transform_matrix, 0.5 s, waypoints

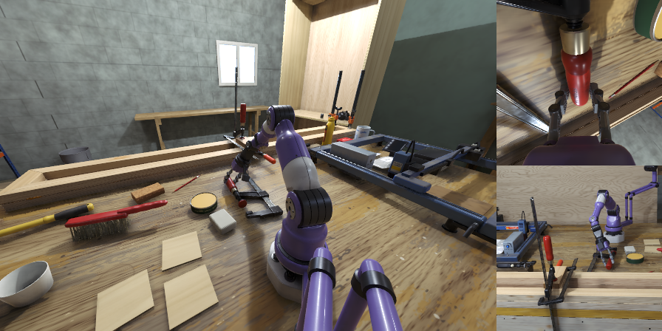R 316 -323 28, 50 -2 -87, 69 60 39, 33. Camera 28 312 438, 27 -86 -43, -95 -30 0
matrix: -0.516 0.695 0.501 0.316 0.797 0.603 -0.016 -0.323 -0.314 0.391 -0.865 0.028; gripper: 0.033

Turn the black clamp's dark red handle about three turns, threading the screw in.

matrix: -0.676 0.735 0.061 0.322 0.657 0.638 -0.402 -0.318 -0.334 -0.231 -0.914 0.028; gripper: 0.023
